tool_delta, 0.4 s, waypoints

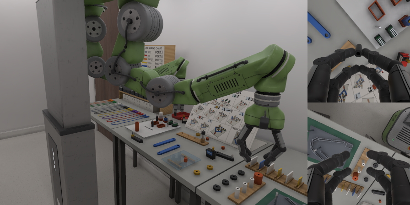R 292 285 523, 0 100 0, -90 0 44, 30, tips 18 -23 146, 18 23 147, -18 23 147, -18 -23 147. L 150 342 1159, -1 100 -4, 9 4 100, 9, tips 18 11 146, 18 -14 146, -18 -4 146, -18 7 146. Base. Camera 480, 0 25 97, 100 -2 0

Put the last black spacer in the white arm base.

R500500500500500500501i500500500m500500500r500500500 L540537510502504569491t500495498i500508497m500508496r500492497 B500500500
